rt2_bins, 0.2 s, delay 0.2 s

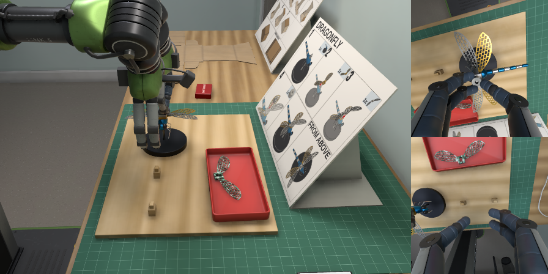R 490 -227 159, 0 0 -100, -1 -100 0, 32, tips 0 -25 145, 12 24 147, -12 24 147. L 502 -40 116, 0 -1 -100, 33 94 -1, 6, tips 0 9 144, 12 -18 148, -12 -9 144. Base. Camera 570 -835 544, 3 84 -54, 100 -4 0

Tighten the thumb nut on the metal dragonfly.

0 128 128 128 128 128 128 189 128 128 128 128 128 128 128 128 128 128 127 129 128 128 128 255 128 128 128 128 129 126 128 128 128 128 128 128
